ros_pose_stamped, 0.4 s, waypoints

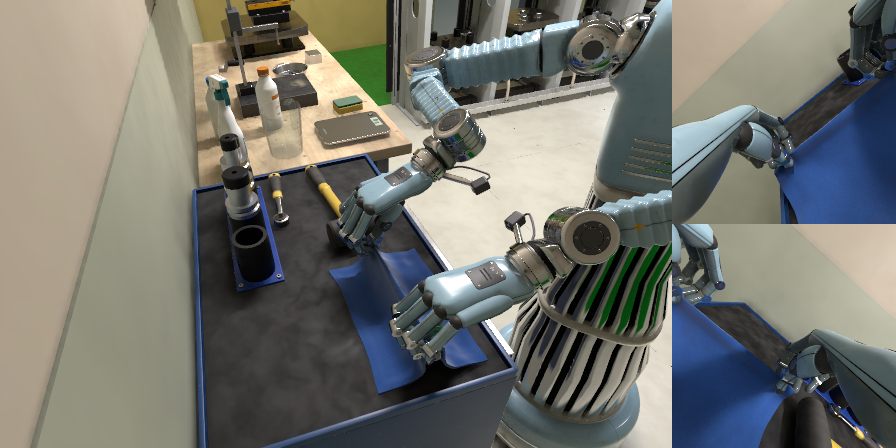R 495 -449 70, 11 -8 -99, 79 -60 13, 0, tips 16 76 124, 24 92 126, 7 93 126, -11 90 122, -28 93 107. L 635 -299 71, 14 -15 -98, -68 70 -21, 0, tips 16 -78 127, 26 -94 127, 7 -96 128, -11 -90 123, -28 -93 106. Camera 995 -199 579, -66 -41 -63, -48 87 -7
right_pose: {position: {x: 0.4947, y: -0.4487, z: 0.0704}, orientation: {x: 0.895, y: 0.441, z: 0.030, w: 0.059}}
right_gripper: {position: 0.0000}
right_thumb: {thumb_x: 0.0157, thumb_y: 0.0765, thumb_z: 0.1240}
right_index: {index_x: 0.0237, index_y: 0.0923, index_z: 0.1263}
right_middle: {middle_x: 0.0067, middle_y: 0.0926, middle_z: 0.1265}
right_ring: {ring_x: -0.0111, ring_y: 0.0900, ring_z: 0.1224}
right_little: {little_x: -0.0279, little_y: 0.0929, little_z: 0.1066}
left_pose: {position: {x: 0.6351, y: -0.2992, z: 0.0711}, orientation: {x: -0.372, y: 0.922, z: -0.096, w: 0.038}}
left_gripper: {position: 0.0000}
left_thumb: {thumb_x: 0.0159, thumb_y: -0.0784, thumb_z: 0.1266}
left_index: {index_x: 0.0258, index_y: -0.0937, index_z: 0.1269}
left_middle: {middle_x: 0.0073, middle_y: -0.0956, middle_z: 0.1275}
left_ring: {ring_x: -0.0111, ring_y: -0.0904, ring_z: 0.1225}
left_little: {little_x: -0.0276, little_y: -0.0926, little_z: 0.1059}

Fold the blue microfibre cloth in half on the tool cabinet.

right_pose: {position: {x: 0.5307, y: -0.4842, z: 0.1302}, orientation: {x: 0.881, y: 0.450, z: 0.066, w: 0.126}}
right_gripper: {position: 0.0004}
right_thumb: {thumb_x: 0.0178, thumb_y: 0.0943, thumb_z: 0.1181}
right_index: {index_x: 0.0219, index_y: 0.0810, index_z: 0.1223}
right_middle: {middle_x: 0.0056, middle_y: 0.0864, middle_z: 0.1249}
right_ring: {ring_x: -0.0111, ring_y: 0.0903, ring_z: 0.1225}
right_little: {little_x: -0.0278, little_y: 0.0936, little_z: 0.1065}
left_pose: {position: {x: 0.6719, y: -0.3325, z: 0.1308}, orientation: {x: -0.375, y: 0.896, z: -0.218, w: 0.095}}
left_thumb: {thumb_x: 0.0188, thumb_y: -0.1040, thumb_z: 0.1142}
left_index: {index_x: 0.0218, index_y: -0.0799, index_z: 0.1217}
left_middle: {middle_x: 0.0059, middle_y: -0.0862, middle_z: 0.1240}
left_ring: {ring_x: -0.0111, ring_y: -0.0912, ring_z: 0.1226}
left_little: {little_x: -0.0276, little_y: -0.0932, little_z: 0.1059}
